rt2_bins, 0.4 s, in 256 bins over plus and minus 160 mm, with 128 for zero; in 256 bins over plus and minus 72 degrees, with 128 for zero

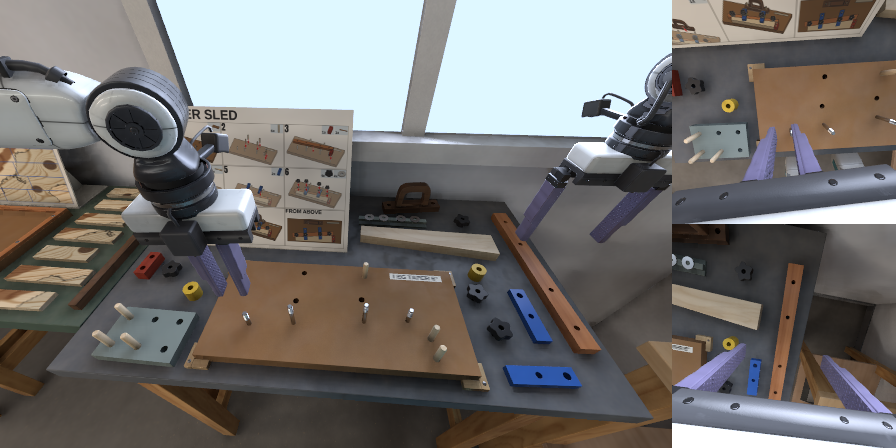R 502 -403 112, 0 0 -100, 0 -100 0, 128. L 374 172 105, 1 -1 -100, 5 -100 1, 26. Base. Camera 153 3 441, 74 3 -67, 3 -100 0

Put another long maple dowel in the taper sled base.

0 128 128 128 128 128 128 0 100 201 128 128 128 128 204 128 128 128
